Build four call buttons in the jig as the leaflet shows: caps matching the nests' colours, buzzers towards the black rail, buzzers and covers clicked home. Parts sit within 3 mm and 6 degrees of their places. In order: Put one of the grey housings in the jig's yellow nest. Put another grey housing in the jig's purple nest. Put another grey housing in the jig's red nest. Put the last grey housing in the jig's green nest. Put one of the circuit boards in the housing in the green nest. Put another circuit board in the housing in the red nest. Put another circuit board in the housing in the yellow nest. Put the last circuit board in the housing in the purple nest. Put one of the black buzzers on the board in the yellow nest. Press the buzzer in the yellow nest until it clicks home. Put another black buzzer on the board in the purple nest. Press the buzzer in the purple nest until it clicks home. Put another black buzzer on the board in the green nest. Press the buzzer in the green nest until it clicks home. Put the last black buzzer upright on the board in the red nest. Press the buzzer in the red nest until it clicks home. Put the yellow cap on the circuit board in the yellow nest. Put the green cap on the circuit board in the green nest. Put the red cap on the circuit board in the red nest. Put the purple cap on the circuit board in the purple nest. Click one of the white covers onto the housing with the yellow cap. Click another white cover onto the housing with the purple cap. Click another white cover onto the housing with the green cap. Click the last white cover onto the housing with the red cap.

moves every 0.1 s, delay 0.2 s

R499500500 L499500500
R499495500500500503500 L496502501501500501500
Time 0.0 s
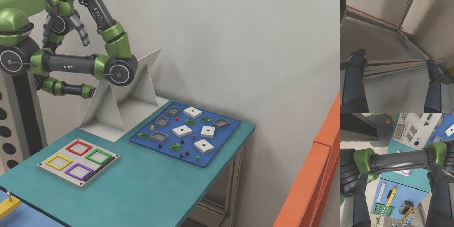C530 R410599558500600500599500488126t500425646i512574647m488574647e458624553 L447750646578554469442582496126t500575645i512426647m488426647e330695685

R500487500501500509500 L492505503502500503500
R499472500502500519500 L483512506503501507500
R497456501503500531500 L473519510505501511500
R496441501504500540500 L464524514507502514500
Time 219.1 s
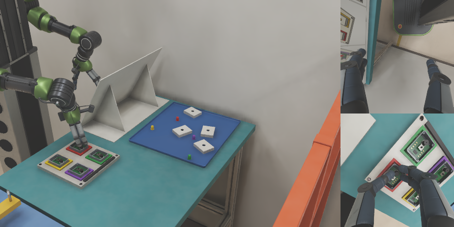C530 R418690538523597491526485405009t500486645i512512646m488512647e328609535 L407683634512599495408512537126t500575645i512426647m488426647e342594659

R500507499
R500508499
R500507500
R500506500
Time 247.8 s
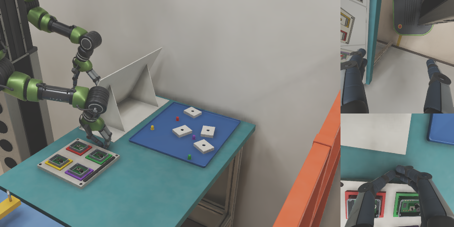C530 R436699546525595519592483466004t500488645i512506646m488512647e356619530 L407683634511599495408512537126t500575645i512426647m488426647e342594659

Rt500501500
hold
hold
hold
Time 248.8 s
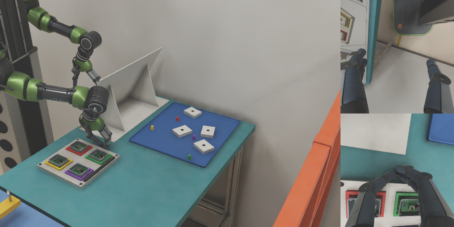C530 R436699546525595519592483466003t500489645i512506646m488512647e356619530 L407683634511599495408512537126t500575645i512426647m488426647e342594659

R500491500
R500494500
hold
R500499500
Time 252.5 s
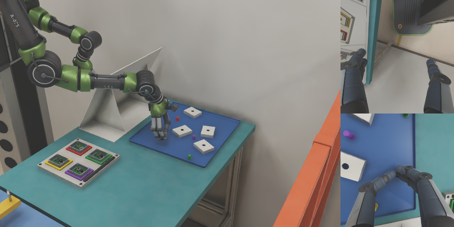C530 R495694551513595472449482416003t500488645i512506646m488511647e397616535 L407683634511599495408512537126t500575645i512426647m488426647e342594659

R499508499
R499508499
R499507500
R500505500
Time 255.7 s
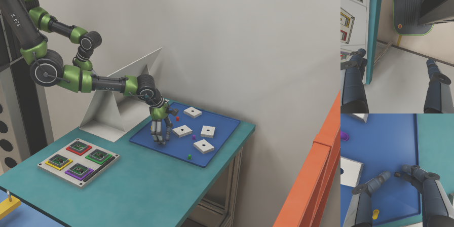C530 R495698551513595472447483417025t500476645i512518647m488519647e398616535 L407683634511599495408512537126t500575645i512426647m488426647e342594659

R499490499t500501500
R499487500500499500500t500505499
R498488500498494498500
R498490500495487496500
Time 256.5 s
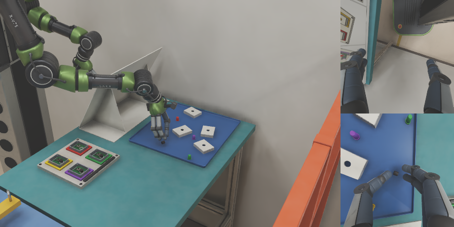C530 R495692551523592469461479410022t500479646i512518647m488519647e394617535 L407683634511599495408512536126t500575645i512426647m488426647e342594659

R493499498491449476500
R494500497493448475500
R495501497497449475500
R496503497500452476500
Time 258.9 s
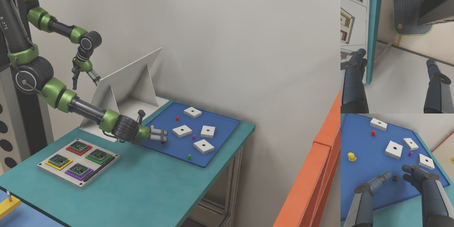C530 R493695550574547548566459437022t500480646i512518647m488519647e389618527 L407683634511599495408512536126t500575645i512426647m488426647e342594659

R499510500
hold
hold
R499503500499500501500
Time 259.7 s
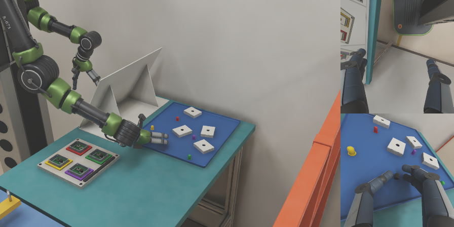C530 R493698550573547550568459439020t500482645i512518647m488519647e394617525 L407683634511599495408512536126t500575645i512426647m488426647e342594659

hold
Rt500503501i500495500m500494500
hold
Rt500504501i500494500m500494500
Rt500505500i500494500m500494500
Rt500505500i500494500m500494500
Rt500505500i500494500m500494500
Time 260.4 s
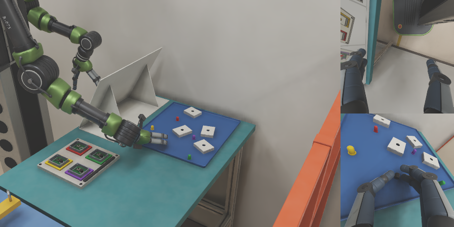C530 R493698550573547550568459439011t500486645i512514647m488514647e394617525 L407683634511599495408512537126t500575645i512426647m488426647e342594659

Rt500499500i500494500m500499499
Rt500502499i500499499m500496498
Rt500505498i500498498m500494497
Rt500506498i500498498m500493498
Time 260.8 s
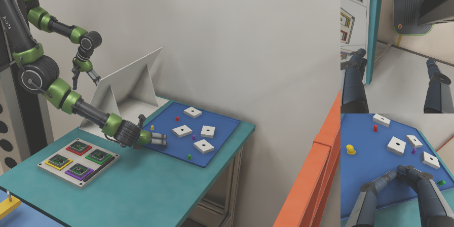C530 R493699550573547550568459439003t500489646i512507647m488512648e394617525 L407683634511599495408512537126t500575645i512426647m488426647e342594659

hold
Rt500503499i500499500
hold
Rm500493497
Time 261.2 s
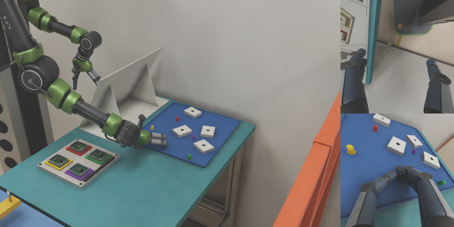C530 R493699550573547550568459439000t500491645i512505645m488512648e394617525 L407683634511599495408512537126t500575645i512426647m488426647e342594659

hold
R500499500
R500498500
R500496500
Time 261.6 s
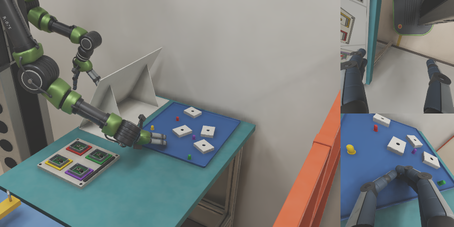C530 R493699550573547550568459439000t500491645i512505645m488512647e394617525 L407683634511599495408512537126t500575645i512426647m488426647e342594659

R499494500500501501500
R499492500498502502500
R499491501496506506500
R500493502493510510500
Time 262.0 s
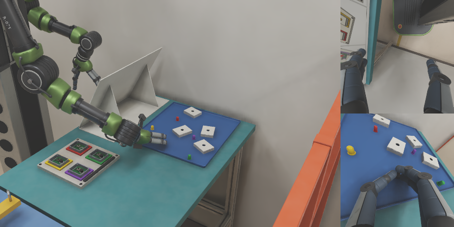C530 R493698550573547550568459439001t500490645i512505645m488511647e394617526 L407683634511599495408512537126t500575645i512426647m488426647e342594659

R500495503490514515500
R500496504489516519500
R500497504489518522500t500504498
R501497503489519523500
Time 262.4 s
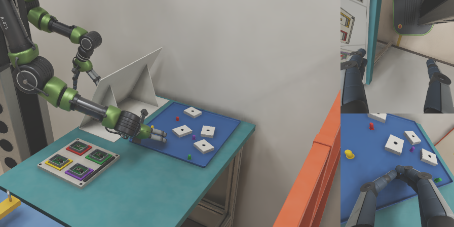C530 R493696550572558539566462436001t500490645i512505645m488511647e389618528 L407683634511599495408512537126t500575645i512426647m488426647e342594659

R501497503490519523500
R502497503492519524500m500493497
R501498503493519524500
R502498502494519525500
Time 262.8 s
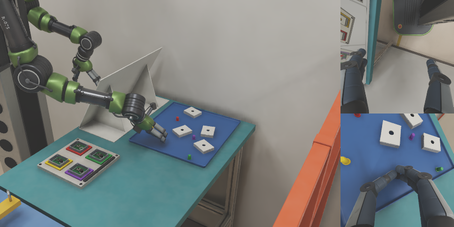C530 R493696551560578517561470427000t500491645i512505645m488511647e389618530 L407683634511599495408512537126t500575645i512426647m488426647e342594659

R501499502496519525500
R502499502497519525500
R501500502498518524500
R501500502499517523500
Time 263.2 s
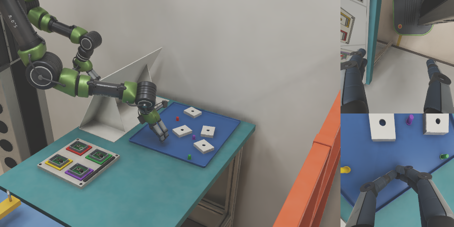C530 R493696552538593501551480416000t500491645i512505645m488511647e399616532 L407683634511599495408512537126t500575645i512426647m488426647e342594659

R501500501500515520500
R501500501501513517500
R500500501502511515500
R500500500502509512500
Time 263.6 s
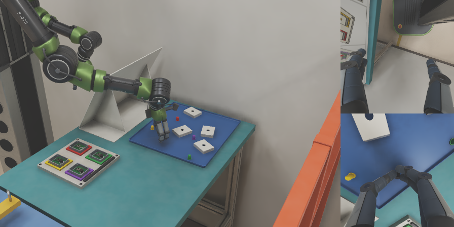C530 R493696552511599495537491408000t500491645i512505645m488511647e412610533 L407683634511599495408512537126t500575645i512426647m488426647e342594659

R500500500502507509500
R499501500501505506500
hold
R499500500
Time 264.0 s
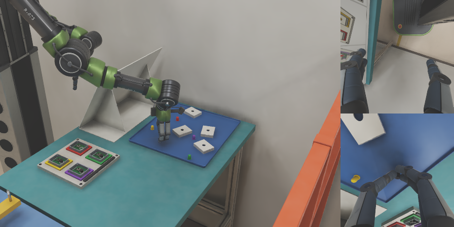C530 R493697552496600497527498404000t500491645i512505645m488511647e422605533 L407683634511599495408512537126t500575645i512426647m488426647e342594659

hold
hold
R499499500500500500500
hold
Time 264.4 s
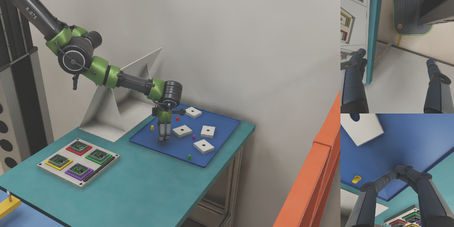C530 R493697552493600497525499403000t500491645i512505645m488511647e424603533 L407683634511599495408512536126t500575645i512426647m488426647e342594659

hold
R499502500
R499504500
R499505500
R499505500
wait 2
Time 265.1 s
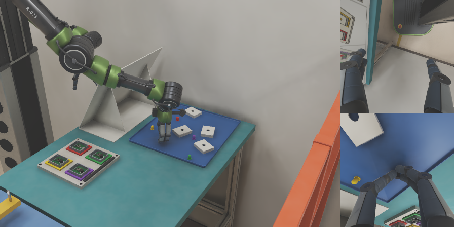C530 R493698552492600497525499403000t500491645i512505645m488511647e425603533 L407683634511599495408512536126t500575645i512426647m488426647e342594659

hold
hold
Rt500502500m500496499
Rt500499500m500499500
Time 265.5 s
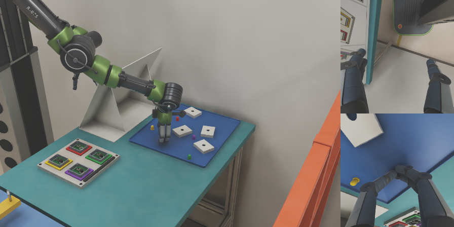C530 R493699552492600497525499403000t500491645i512505645m488511647e426602533 L407683634511599495408512537126t500575645i512426647m488426647e342594659

Rt500498500i500502500m500502500
Rt500497500i500503500m500503500
Rt500496500i500505500m500504500
Rt500493500i500509501m500506500
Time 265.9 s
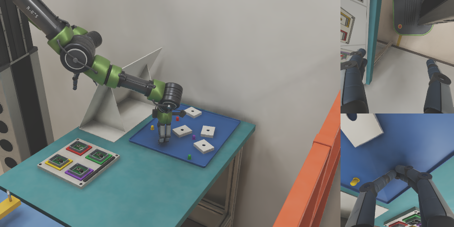C530 R493699552493600497525499403003t500489645i512506645m488513647e426602533 L407683634511599495408512537126t500575645i512426647m488426647e342594659

Rt500492500i500509501m500504499
Rt500492500i500507501m500502499
Ri500505500
Rt500499501i500504501
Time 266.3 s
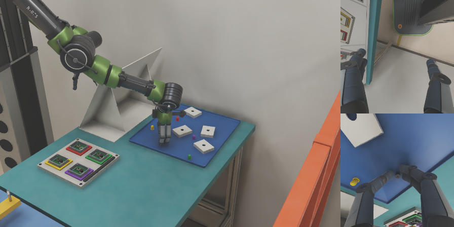C530 R493699552493600497525499403017t500482645i512514646m488518647e426602533 L407683634511599495408512537126t500575645i512426647m488426647e342594659

Ri500502500
Rt500504499i500498500m500497499
R499499499t500505498i500496499m500496499
R499498499t500502500i500501500m500500501
R499495500m500502501
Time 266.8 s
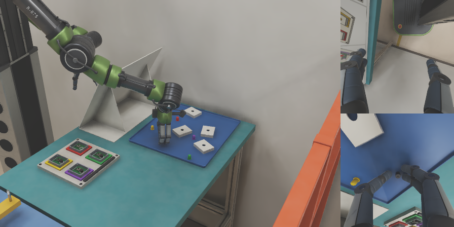C530 R493699553493600497525499403019t500481645i512516646m488517646e426602533 L407683634511599495408512536126t500575645i512426647m488426647e342594659

R498491500
R498489500499500497500m500501500
R498489499498501492500
R498491499497502487500
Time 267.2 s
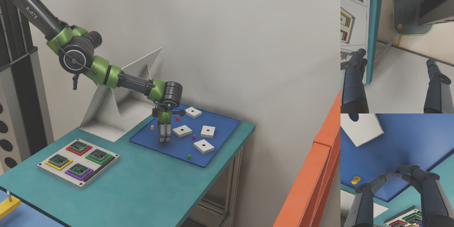C530 R493697552493600497525499403019t500482646i512518646m488517647e425603533 L407683634511599495408512537126t500575645i512426647m488426647e342594659

R498491499496502484500
R498492499496502485500
hold
hold
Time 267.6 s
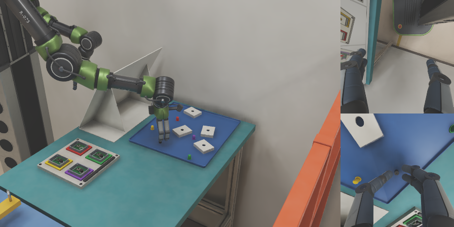C530 R493694552506600493522492403019t500482646i512518646m488517647e414610533 L407683634511599495408512536126t500575645i512426647m488426647e342594659

hold
hold
hold
hold
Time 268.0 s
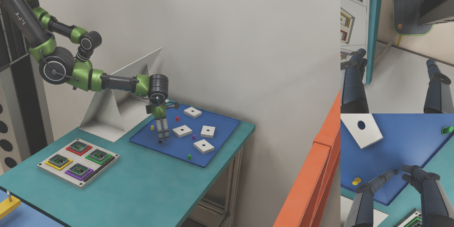C530 R493693552512599492521489403019t500482646i512518646m488517647e408612533 L407683634511599495408512536126t500575645i512426647m488426647e342594659

hold
R498501500
R497504501
R497509501
R498512500
R499512500
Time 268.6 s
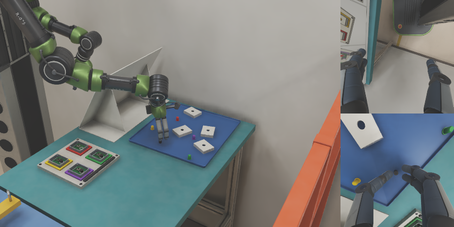C530 R493694552512599492521489403019t500482646i512518646m488517647e408612533 L407683634511599495408512537126t500575645i512426647m488426647e342594659

R499509500
R499506500
hold
hold
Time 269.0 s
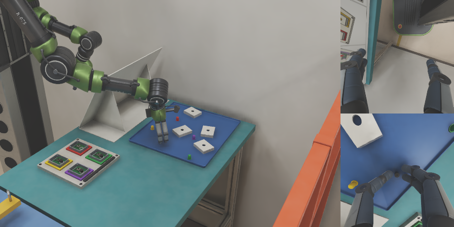C530 R493698552512599492521489403019t500482646i512518646m488517647e409612533 L407683634511599495408512537126t500575645i512426647m488426647e342594659

hold
Rt500504500i500497500m500495500
Rt500505500i500496500
Rt500505500i500496500m500494500
Rt500505500i500496500m500495500
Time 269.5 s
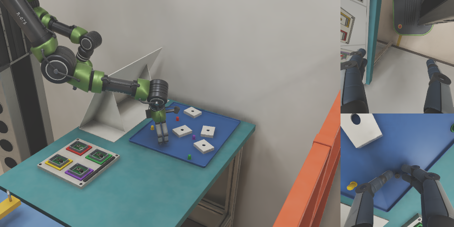C530 R493698552512599492521489403018t500482646i512518646m488517647e409612533 L407683634511599495408512537126t500575645i512426647m488426647e342594659

Ri500496500
Rt500501500i500496501m500499500
Rt500503498i500499499m500496498
Rt500505497i500498498m500494497
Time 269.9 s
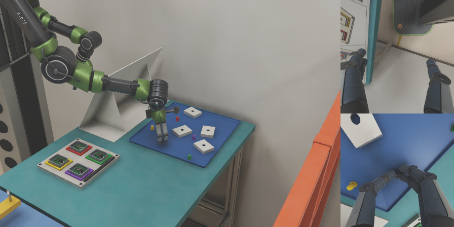C530 R493698552512599492521489403007t500488646i512513646m488512647e409612533 L407683634511599495408512537126t500575645i512426647m488426647e342594659

hold
Rt500505498i500498499m500494498
Ri500499500
R499497500
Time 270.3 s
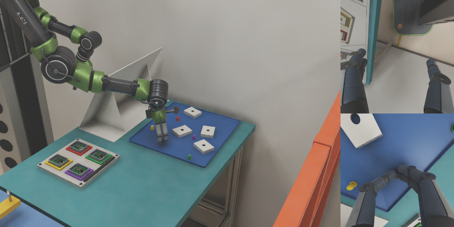C530 R493698552512599492521489403004t500489645i512510645m488511647e409612533 L407683634511599495408512537126t500575645i512426647m488426647e342594659

R499494499t500504499m500493498
R497488499
R493481497
R482475492500502500500
